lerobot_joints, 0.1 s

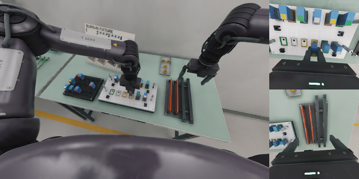R joints 136 48 -136 109 -72 24 152, 463 -275 200, 0 0 -100, -17 -99 0, 110. L joints 107 19 -114 104 -68 11 164, 437 48 96, -1 1 -100, -17 -99 -1, 19. Torso joints 756. Base. Camera 126 4 603, 54 4 -84, 7 -100 0
{"right_j1.pos": 136.4, "right_j2.pos": 48.5, "right_j3.pos": -135.9, "right_j4.pos": 109.4, "right_j5.pos": -72.3, "right_j6.pos": 24.3, "right_j7.pos": 152.3, "right_grip.pos": 100, "left_j1.pos": 106.5, "left_j2.pos": 18.7, "left_j3.pos": -114.4, "left_j4.pos": 103.7, "left_j5.pos": -68.4, "left_j6.pos": 10.9, "left_j7.pos": 164.1, "left_grip.pos": 17, "t1.pos": 755.6, "forward.pos": 0.0, "left.pos": 0.0, "turn_left.pos": 0.0}

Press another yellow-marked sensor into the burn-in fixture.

{"right_j1.pos": 136.4, "right_j2.pos": 48.5, "right_j3.pos": -135.9, "right_j4.pos": 109.3, "right_j5.pos": -72.3, "right_j6.pos": 24.3, "right_j7.pos": 152.3, "right_grip.pos": 100, "left_j1.pos": 105.8, "left_j2.pos": 18.7, "left_j3.pos": -114.7, "left_j4.pos": 103.4, "left_j5.pos": -67.9, "left_j6.pos": 10.2, "left_j7.pos": 163.9, "left_grip.pos": 0, "t1.pos": 755.8, "forward.pos": 0.0, "left.pos": 0.0, "turn_left.pos": 0.0}
